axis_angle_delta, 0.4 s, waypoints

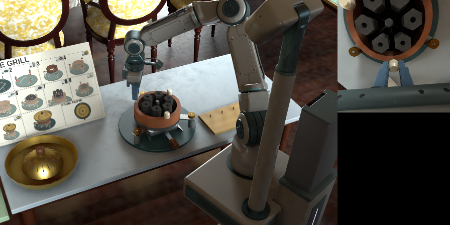R 533 101 150, 0 -1 -100, -65 76 0, 20. Base. Camera -562 1066 1259, 53 -56 -63, -71 -71 3

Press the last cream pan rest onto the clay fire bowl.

position: 0.1 0.0 -1.0; rotation: 0.42 -0.82 -0.39 0.2; gripper: 0.0
base: 0.0 0.0 0.0
